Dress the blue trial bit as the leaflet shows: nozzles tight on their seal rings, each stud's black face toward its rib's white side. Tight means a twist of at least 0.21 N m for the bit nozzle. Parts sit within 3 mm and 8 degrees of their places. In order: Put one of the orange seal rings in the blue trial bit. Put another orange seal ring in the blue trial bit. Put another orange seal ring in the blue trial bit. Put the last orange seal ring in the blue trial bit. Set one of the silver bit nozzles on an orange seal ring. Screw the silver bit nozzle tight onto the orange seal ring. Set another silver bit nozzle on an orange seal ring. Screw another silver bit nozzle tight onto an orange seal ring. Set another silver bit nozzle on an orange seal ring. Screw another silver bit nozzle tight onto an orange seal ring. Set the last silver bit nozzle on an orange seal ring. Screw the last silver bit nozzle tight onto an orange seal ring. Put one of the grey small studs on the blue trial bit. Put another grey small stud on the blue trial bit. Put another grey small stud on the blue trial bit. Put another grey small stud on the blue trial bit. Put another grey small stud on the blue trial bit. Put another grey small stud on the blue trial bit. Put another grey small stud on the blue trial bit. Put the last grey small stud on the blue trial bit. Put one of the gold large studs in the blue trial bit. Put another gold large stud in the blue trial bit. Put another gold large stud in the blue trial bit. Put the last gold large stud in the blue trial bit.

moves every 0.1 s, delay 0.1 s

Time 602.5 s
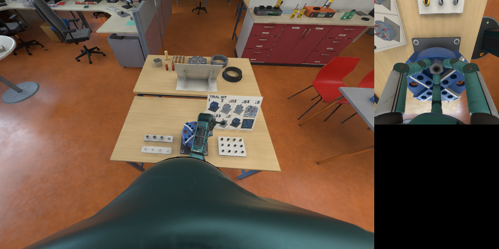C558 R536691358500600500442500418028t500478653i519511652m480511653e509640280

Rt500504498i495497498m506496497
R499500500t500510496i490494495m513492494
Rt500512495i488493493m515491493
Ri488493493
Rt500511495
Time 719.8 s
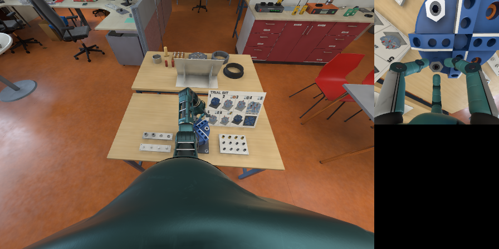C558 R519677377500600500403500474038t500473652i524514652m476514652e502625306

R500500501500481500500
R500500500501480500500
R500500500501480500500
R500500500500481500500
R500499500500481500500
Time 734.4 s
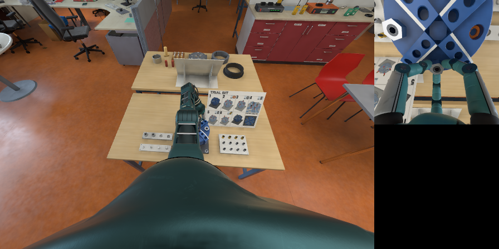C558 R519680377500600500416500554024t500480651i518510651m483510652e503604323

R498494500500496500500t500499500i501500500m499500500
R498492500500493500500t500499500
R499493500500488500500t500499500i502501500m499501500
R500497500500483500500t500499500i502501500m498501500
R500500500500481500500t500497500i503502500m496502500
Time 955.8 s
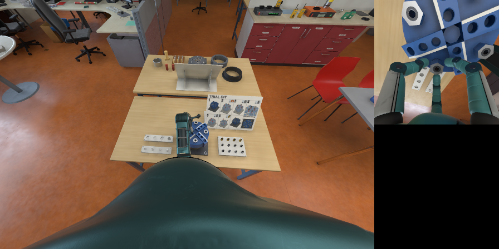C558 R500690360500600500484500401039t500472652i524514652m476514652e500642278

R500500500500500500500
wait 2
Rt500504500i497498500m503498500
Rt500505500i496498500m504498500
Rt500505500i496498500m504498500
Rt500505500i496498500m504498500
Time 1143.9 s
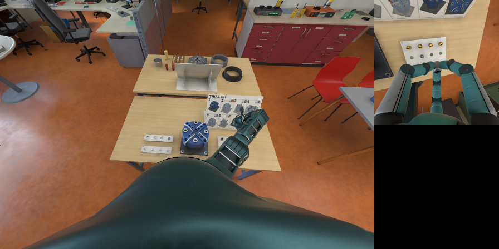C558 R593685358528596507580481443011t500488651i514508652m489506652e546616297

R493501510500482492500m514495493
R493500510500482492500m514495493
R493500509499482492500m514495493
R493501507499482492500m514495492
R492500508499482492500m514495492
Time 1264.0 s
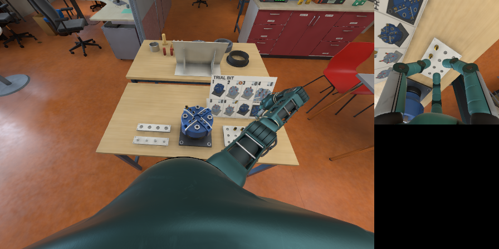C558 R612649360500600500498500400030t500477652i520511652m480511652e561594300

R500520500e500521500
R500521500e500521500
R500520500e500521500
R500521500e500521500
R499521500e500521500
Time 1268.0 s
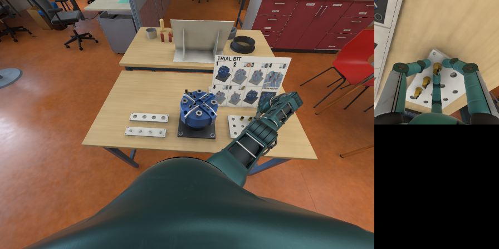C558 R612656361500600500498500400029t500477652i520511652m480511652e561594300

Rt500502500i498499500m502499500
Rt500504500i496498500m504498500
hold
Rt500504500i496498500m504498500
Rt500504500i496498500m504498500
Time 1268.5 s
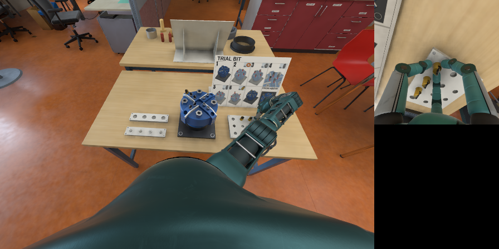C558 R612656361500600500498500400022t500480652i517510652m483510652e561594300

Rt500504500i496498500m504498500
Rt500504500i499500500m501500500
Rt500504501
Rt500501499i496497498m504498498
Rt500505497i490494495m510494495
Rt500508495i485491492m515492492
Rt500510495i485492492m515492492
hold
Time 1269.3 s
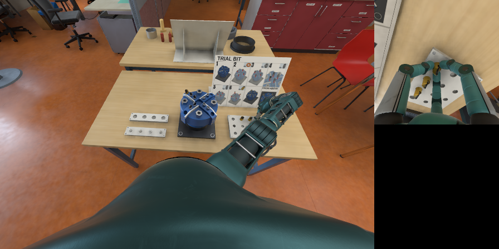C558 R612656361500600500498500400014t500486652i514508652m487508652e561594300

hold
R500498500
R500494500e501495500
R500488500e501488500
R500482500e501481500
R500477500e500477500
R500472500e500476500
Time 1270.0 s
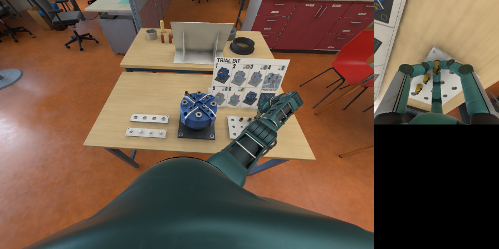C558 R612656361500600500498500400014t500486652i514508652m487508652e561593300

R500468500e500476500
R500471500e500477500
R499476500e500478500
R499478500e500477500
R500477500e500476500
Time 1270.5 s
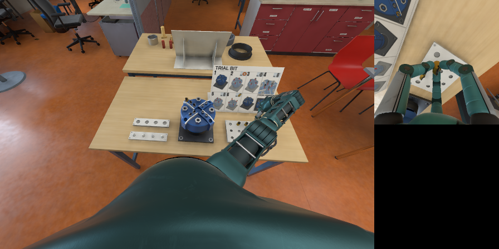C558 R612654361500600500498500400014t500486652i514508652m487508652e561594300

R500476500e500476500
R500477500e500477500
R499477500e500478500
R500477500e500477500
R500477500e500478500
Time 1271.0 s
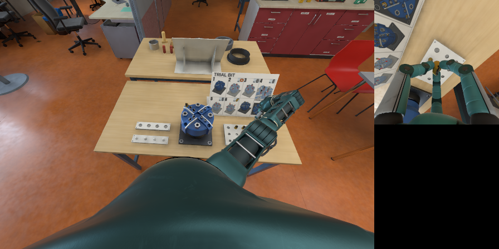C558 R612654361500600500498500400014t500486652i514508652m487508652e561594300

R500478499e500479500
R499477499e500478500
R500477500e500476500
R500478500e500476500
R500481500e500476500
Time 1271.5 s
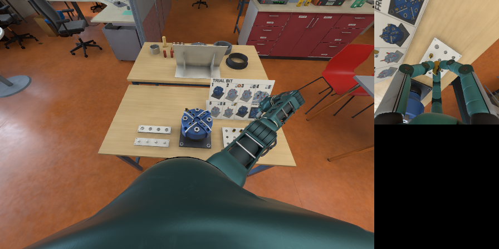C558 R612654361500600500498500400014t500486652i514508652m487508652e561594300

R499486500e500479500
R500492500
R500497500
hold
hold
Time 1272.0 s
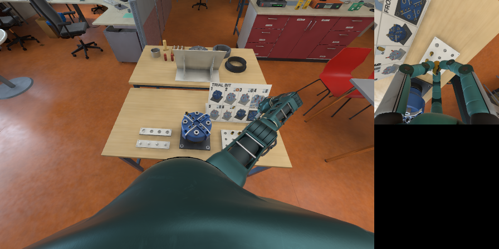C558 R612656361500600500498500400014t500486652i514508652m487508652e562594300

hold
R490500506498498498500
R478502512497495496500
R463502518496493493500
R456500519495493491500
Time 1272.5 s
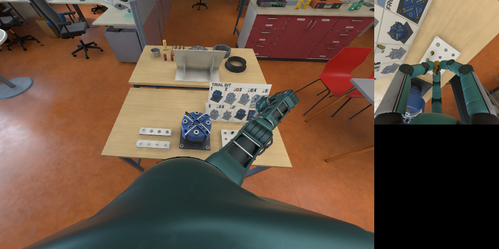C558 R606656364504600497503497400014t500486652i514508652m487508652e555600303

R450498518496494489500
R449496514498495489500
R448495509499496490500
R447493507501497490500
R447492504502498490500
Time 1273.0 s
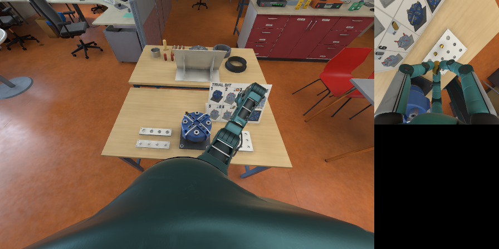C558 R582655371523597494511491401014t500486652i514508652m487508652e535618303

R447492500504498491500
R448490497505498492500
R448489493505498493500
R450488490506498494500
R451490487507498495500
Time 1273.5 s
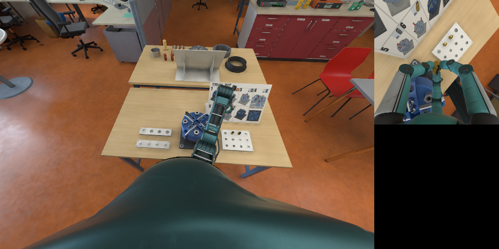C558 R555650370537593503514498401014t500486652i513508652m487508652e516631296

R453490487507498496500t500510495m513493493
R454490486507497497500
R453491483507496498500
R452493479507496499500
R452495476506496500500
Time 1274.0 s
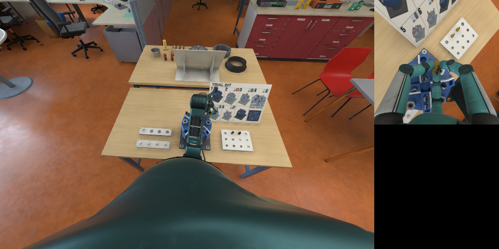C558 R531645363542589518519510402013t500486652i513508652m487508652e504639284

R455498475505495500500
R456501475504494501500
R457503474502494502500
R459508473500494503500
R463514472499493503500
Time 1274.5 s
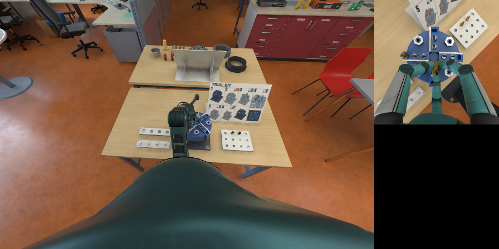C558 R508645350539588528528518406013t500486652i513508652m487508652e498644269

R469517473498493503500
R477517478497495502500
R489519489497497501500
R499520499
R504516505
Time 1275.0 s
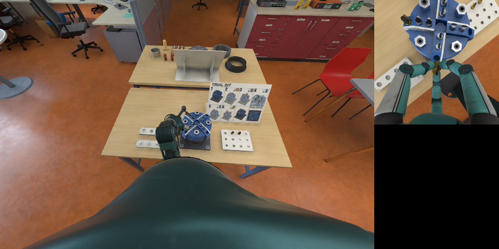C558 R496653340534590529536516408013t500486652i513508652m487508652e498646259

R506510505
R505506504
R503504502
hold
R501500500
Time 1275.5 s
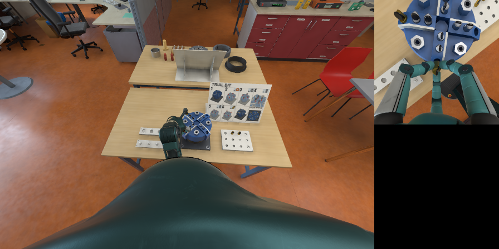C558 R498659342533590528536516408013t500486652i513508652m487508652e499646257

hold
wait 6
R501500500
R501501501
R501502501
R501502501
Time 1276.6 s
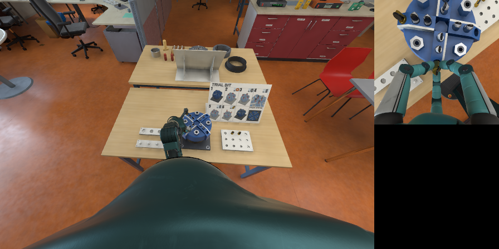C558 R498659343533590528536516408013t500486652i513508652m487508652e499646257

R501502500
R500502500
R500502501
R500502502
hold
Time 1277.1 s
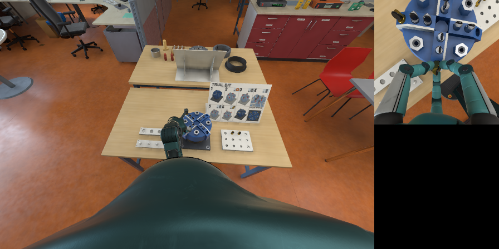C558 R499660343533590528536516408013t500486652i513508652m487508652e500646256

R500501501
hold
R501502501
hold
R501503502
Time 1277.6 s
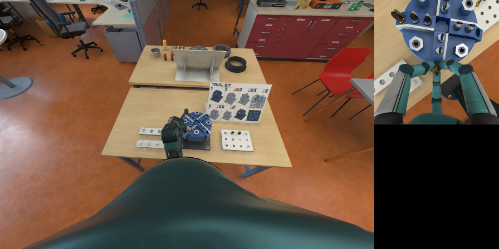C558 R499661343533590528536516408013t500486652i513508652m487508652e500646256

hold
R500501501
R500501501501500500500
R501501501t500510495i487493493m513493493
hold
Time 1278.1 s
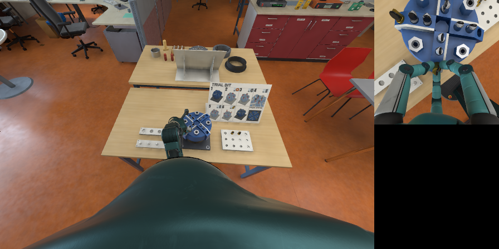C558 R499662344533590529536516408013t500486651i513508652m487508652e500646256

R500500500
hold
hold
Rt500508496i490495495m510495495
Rt500503499i496498499m504498499
Rt500499500i501500500m499500500
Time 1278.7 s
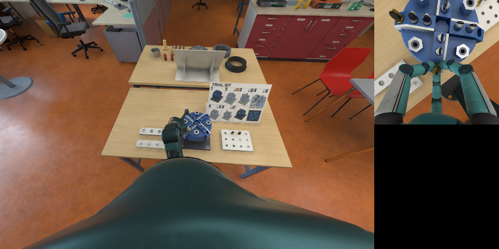C558 R499662343533590529536516408014t500486652i514508652m487508652e500646255

Rt500499500m499501500
Rt500498499i501501499m498501499
Rt500498500i502501500m498501500
Rt500497500i503502500m497502500
Rt500498500m498501500
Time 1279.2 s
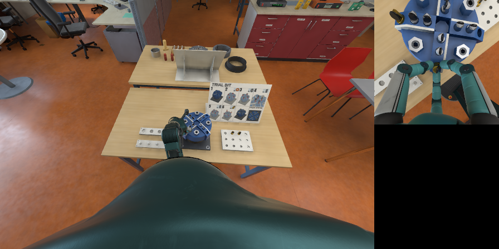C558 R499662343533590529536516408019t500483652i515509652m484509652e500646255

hold
hold
Rt500499500
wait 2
R500498500
R499496499
R497494498
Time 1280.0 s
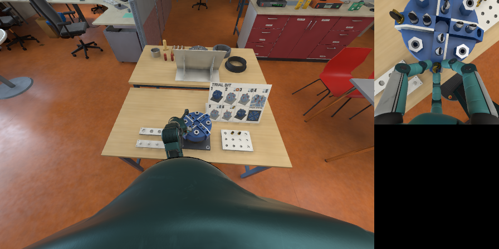C558 R499661343533590529536516408024t500480652i518510652m482510652e500646256

R496492496t500499501
R496490496
R497490497
R497491499
R498493499
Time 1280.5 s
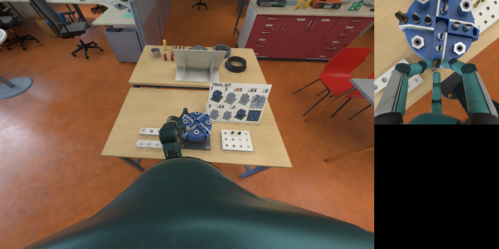C558 R497657342533590529536516408025t500479653i518510652m482510652e499646257

R498495499
hold
hold
hold
R506489501499499501500t500498500i502501500m498501500
R515480502498497501500
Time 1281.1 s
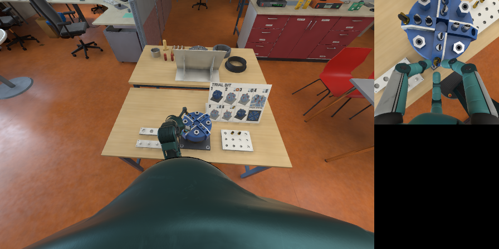C558 R497655342533590529536516408025t500479653i518510652m482510652e499646258

R530482506496493502500i502501500
R543491508493489503500
R550496511493488504500
R551498512493489504500
R551500514493490504500
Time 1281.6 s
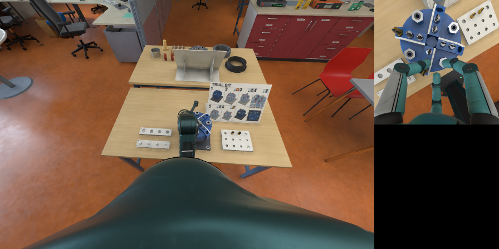C558 R515649345525594525549510414029t500477653i520511652m481511652e505644271

R551500515494490504500
R552500515494490503500
R553500515494490503500
R553499515494490503500
R551498514494491503500
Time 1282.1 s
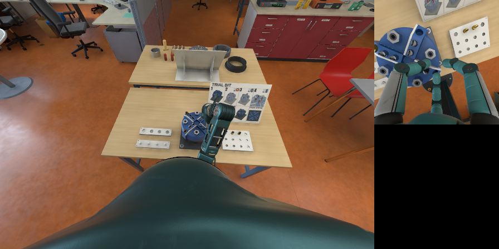C558 R542649352514597518564505423029t500477653i520511652m481511652e523635286

R550497512494490503500
R550497511494490504500
R550498511494490504500
R549499513493490503500
R544499511494490503500
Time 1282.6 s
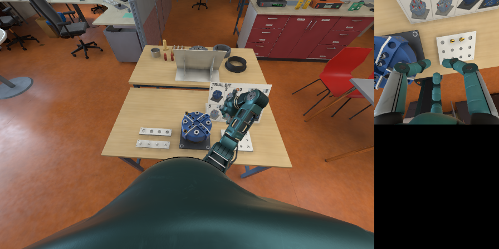C558 R567648358505600508576502435029t500477653i520511652m481511652e542618298

R538499508495492502500
R530500506497494502500
R523500505497495501500
R517499504498496501500
R513499502
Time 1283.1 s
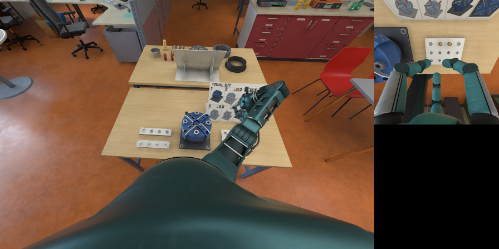C558 R584648362500600501584500445029t500477653i520511652m481511652e554599305

R509500501499499500500
R505500501499499500500
R502500501
hold
hold
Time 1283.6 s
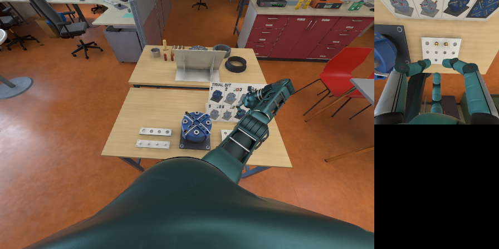C558 R587648362500600500585500447029t500477653i520511652m481511652e557594306

hold
R500501500
R500505500e500507500
R500511500e500514500
R499518499e500520499
R500522500e499521499
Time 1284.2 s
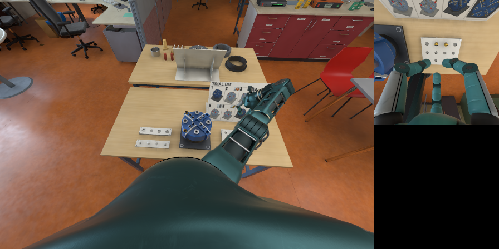C558 R587648362500600500585500447029t500477653i520511652m481511652e556595306

R500527500e500523500
R500529500e500524500
R500525500e500523500
R500524500e500523500
R500523500e500523500
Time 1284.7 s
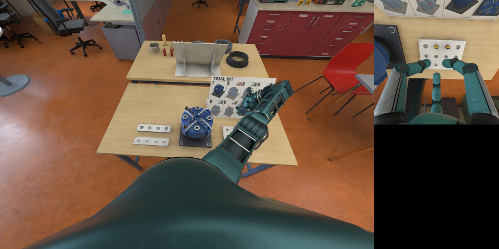C558 R587650362500600500585500447029t500477653i520511652m481511652e556594306

R500523500e500523500
R500522500e500524500
R500522500e500524500
R500524500e500524500
R500523500e500524500
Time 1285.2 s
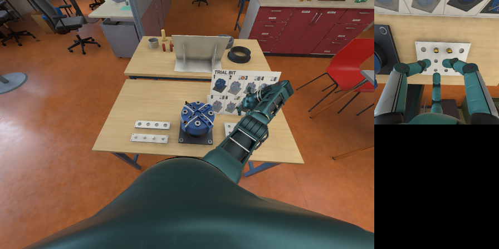C558 R587649362500600500585500447029t500477653i520511652m481511652e556594306

R500524500e500524500
R500523500e500524500
R500523500e500524500
R500522500e500524500
R499520500e500524500
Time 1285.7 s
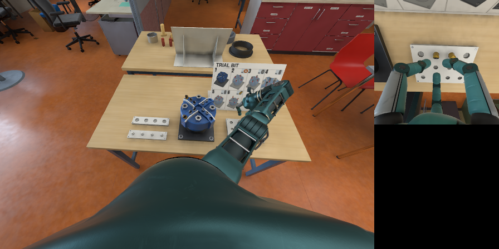C558 R587649362500600500585500447029t500477653i520511652m481511652e556595306

R499515500e500520500
R500508500
R500503500
hold
hold
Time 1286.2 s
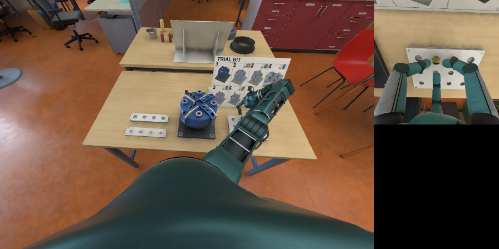C558 R587648362500600500585500447029t500477653i520511652m481511652e556594306

hold
hold
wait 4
R500503499
R500506499
R499509499
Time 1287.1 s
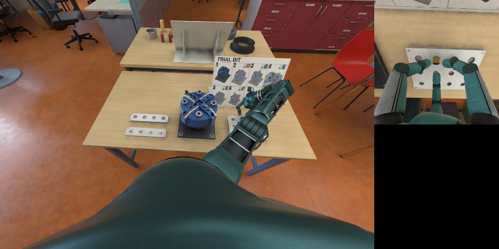C558 R587649362500600500585500447029t500477653i520511652m481511652e556594306

R498511500
R498513500
R499512500
R500510499
R500507500
